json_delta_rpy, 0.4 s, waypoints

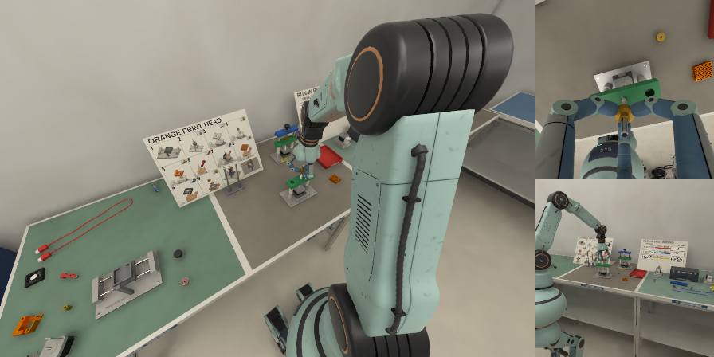R 393 -203 138, 2 0 -100, -71 -71 -1, 19, tips 0 -18 131, 15 9 131, -15 8 131. Base. Head -31 48. Camera 41 170 652, 57 -34 -74, -52 -86 0

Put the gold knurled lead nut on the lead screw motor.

{"arm": {"position": {"x": 0.7, "y": -0.2, "z": -0.6}, "rotation": {"roll": 0.1, "pitch": 0.0, "yaw": -52.2}, "grip": 0.03, "thumb": {"thumb_x": 0.0, "thumb_y": 0.0, "thumb_z": -0.5}, "index": {"index_x": -0.5, "index_y": -0.5, "index_z": -0.5}, "middle": {"middle_x": 0.4, "middle_y": -0.5, "middle_z": -0.5}}, "base": {"forward": -0.5, "left": 0.2, "turn_left": 0.0}}
